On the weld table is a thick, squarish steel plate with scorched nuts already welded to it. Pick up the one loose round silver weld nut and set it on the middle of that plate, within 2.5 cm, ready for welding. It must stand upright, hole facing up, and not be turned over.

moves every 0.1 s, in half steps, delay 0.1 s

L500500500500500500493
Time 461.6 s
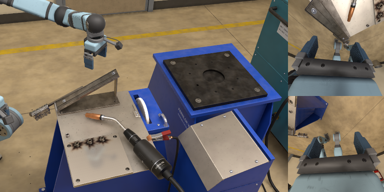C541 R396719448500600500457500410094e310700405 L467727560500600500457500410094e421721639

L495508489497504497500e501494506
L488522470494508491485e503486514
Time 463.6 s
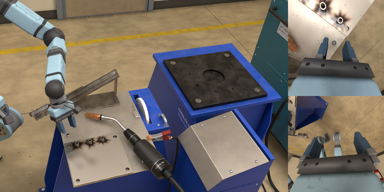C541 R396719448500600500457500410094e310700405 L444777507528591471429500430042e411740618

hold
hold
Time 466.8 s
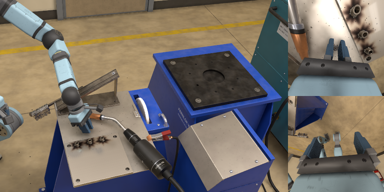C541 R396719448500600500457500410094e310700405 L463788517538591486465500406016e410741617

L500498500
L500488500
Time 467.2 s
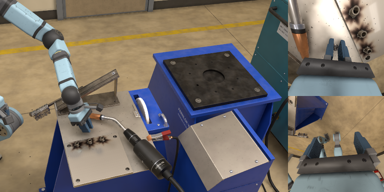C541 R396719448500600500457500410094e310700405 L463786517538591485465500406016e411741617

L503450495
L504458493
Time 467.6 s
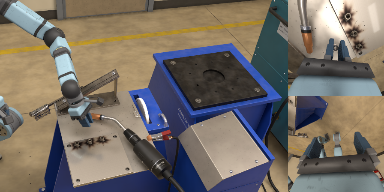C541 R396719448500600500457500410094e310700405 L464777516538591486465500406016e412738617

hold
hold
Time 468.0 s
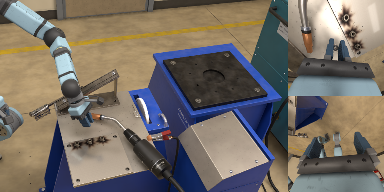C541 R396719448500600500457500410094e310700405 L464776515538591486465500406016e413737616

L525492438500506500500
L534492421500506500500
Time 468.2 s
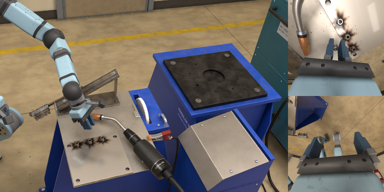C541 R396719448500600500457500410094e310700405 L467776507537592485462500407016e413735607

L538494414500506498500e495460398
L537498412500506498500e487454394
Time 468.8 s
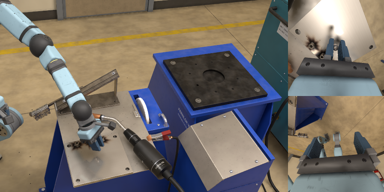C541 R396719448500600500457500410094e310700405 L478779481536592483457500410016e405720570

L507536488
L503524497
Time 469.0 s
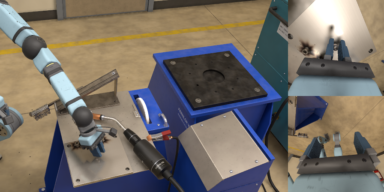C541 R396719448500600500457500410094e310700405 L479783479536591482456500410016e401718563

L500516500
L500508500
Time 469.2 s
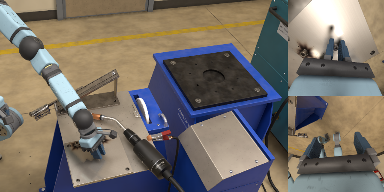C541 R396719448500600500457500410094e310700405 L479785479536591482456500410016e400717561

L500504500
hold
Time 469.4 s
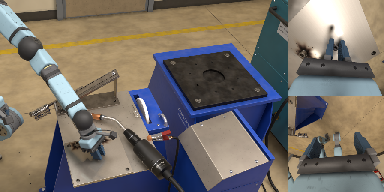C541 R396719448500600500457500410094e310700405 L479785479536591482456500410016e399717561

hold
hold
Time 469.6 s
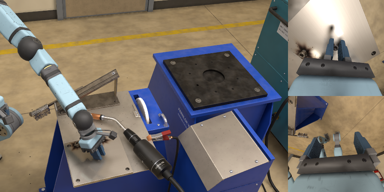C541 R396719448500600500457500410094e310700405 L479785479537591482456500410016e399717561

L500500500500500500526
hold
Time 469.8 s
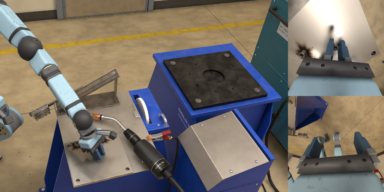C541 R396719448500600500457500410094e310700405 L479785479537591482456500410016e399717561

hold
hold
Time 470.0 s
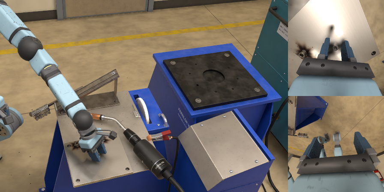C541 R396719448500600500457500410094e310700405 L479785479537591482456500410042e399717561

L500498500500500500517
L500480500
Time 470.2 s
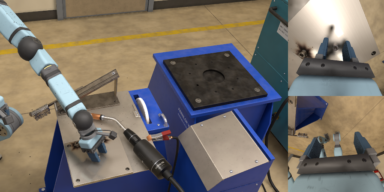C541 R396719448500600500457500410094e310700405 L479785479537591482456500410052e399717561

L500456502500500500518
L496430507
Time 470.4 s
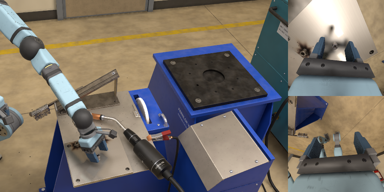C541 R396719448500600500457500410094e310700405 L479780479537591482456500410077e402718565

L487410514500502500517
L474408527e548508583
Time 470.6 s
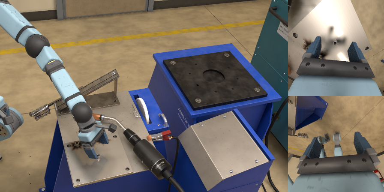C541 R396719448500600500457500410094e310700405 L478773480537591482455500410087e405719569

L462416537e544508584
L465438534e529506565
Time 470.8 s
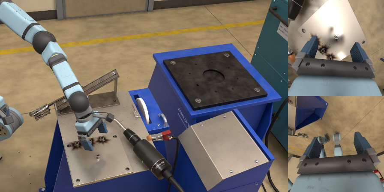C541 R396719448500600500457500410094e310700405 L473761485537591482455500411094e412721583

L477460524
L488480511
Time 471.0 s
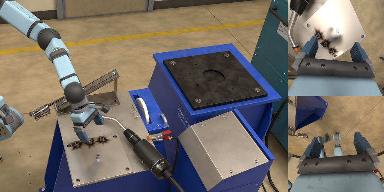C541 R396719448500600500457500410094e310700405 L471756488537591482455500411094e414721588

hold
hold
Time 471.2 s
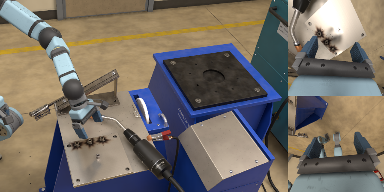C541 R396719448500600500457500410094e310700405 L470755488537591482455500411094e414721588

L500500500
hold
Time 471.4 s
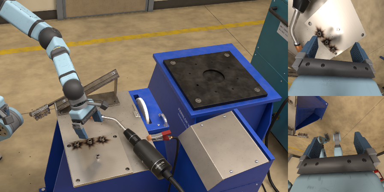C541 R396719448500600500457500410094e310700405 L470755488536591482455500411094e414721588

hold
hold
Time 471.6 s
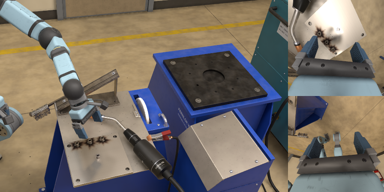C541 R396719448500600500457500410094e310700405 L470755488536591482455500411094e414721588

hold
hold
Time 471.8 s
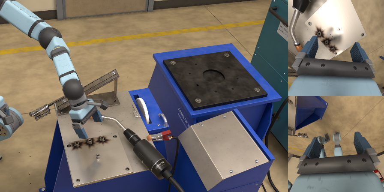C541 R396719448500600500457500410094e310700405 L470755488536591482455500411094e414721588

hold
hold
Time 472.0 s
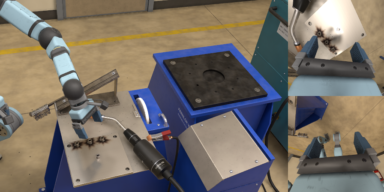C541 R396719448500600500457500410094e310700405 L470755488536591482455500411094e414721588

hold
hold
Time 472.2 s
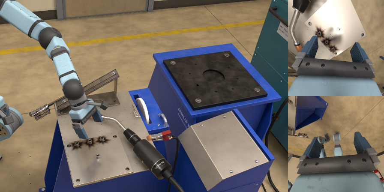C541 R396719448500600500457500410094e310700405 L470755488536591482455500411094e414721588

hold
hold
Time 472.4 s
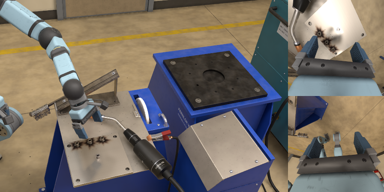C541 R396719448500600500457500410094e310700405 L470755488536591482455500411094e414721588

hold
hold
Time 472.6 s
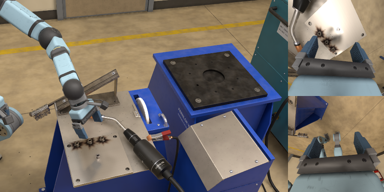C541 R396719448500600500457500410094e310700405 L470755488536591482455500411094e414721588

done
